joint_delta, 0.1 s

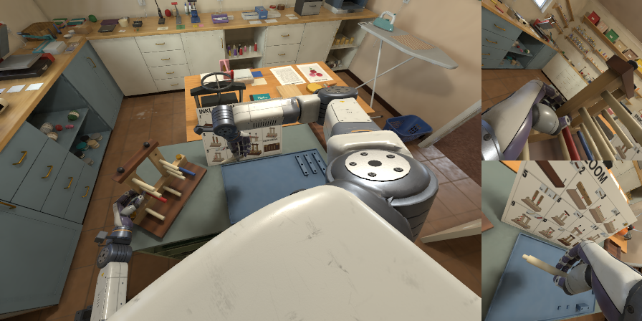R joints 61 55 -80 116 55 -102 100, 429 -277 1060, -39 7 -92, 63 -70 -32, 10, tips 15 35 124, 21 60 125, 4 60 125, -13 55 122, -28 57 110. L joints -1 17 -16 83 -49 17 149, 561 117 995, 40 -91 -11, -91 -40 -2, 16, tips 19 -33 124, 22 -64 127, 4 -64 126, -13 -63 122, -27 -59 108. Torso joints 910. Base. Camera 105 -43 1610, 45 -34 -82, -61 -79 0

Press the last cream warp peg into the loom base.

R498447542464569539599490t501515495i499491497m500492497l500500500 L499483513477508526489485t500472488i498522492m501510496r501506498l500500500 B500500500
